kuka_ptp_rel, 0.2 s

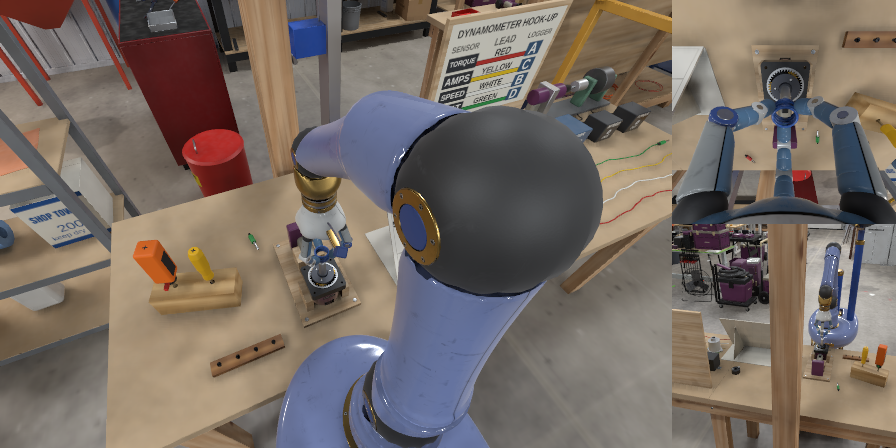R joints 5 -2 5 129 0 53 -61, 368 -2 194, 0 0 -100, 50 87 0, 26, tips 0 -20 146, 19 11 146, -19 11 146. Torso joints 593. Base. Camera 11 121 733, 59 -25 -77, -39 -92 0

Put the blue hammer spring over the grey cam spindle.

PTP_REL {A1 -0.11, A2 1.20, A3 0.09, A4 0.91, A5 -0.12, A6 -2.08, A7 0.28}
GRIP(10.6)
